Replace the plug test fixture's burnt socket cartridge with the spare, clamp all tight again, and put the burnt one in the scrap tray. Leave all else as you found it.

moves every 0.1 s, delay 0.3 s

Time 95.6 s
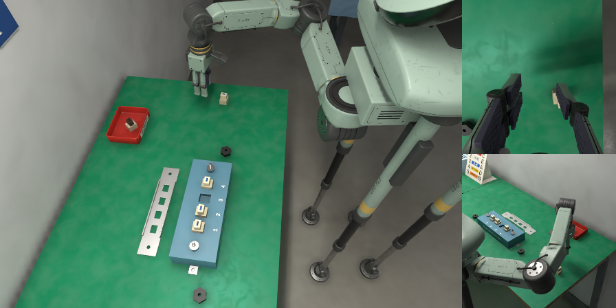C555 R482690457499600500532500595045e567648486

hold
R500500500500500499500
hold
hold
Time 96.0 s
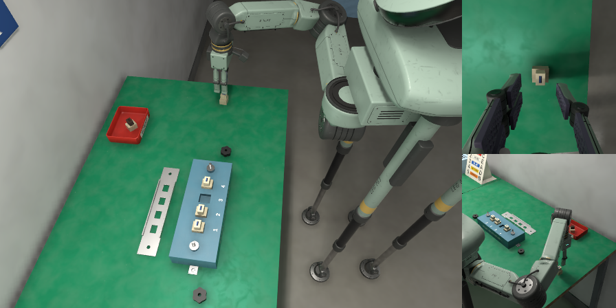C555 R495693462499600500524500597045e580652488

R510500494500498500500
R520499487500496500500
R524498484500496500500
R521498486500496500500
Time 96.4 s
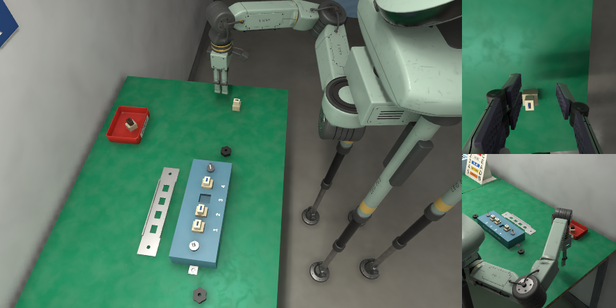C555 R496693462500600500524500597045e580651488

R514499492
hold
hold
hold
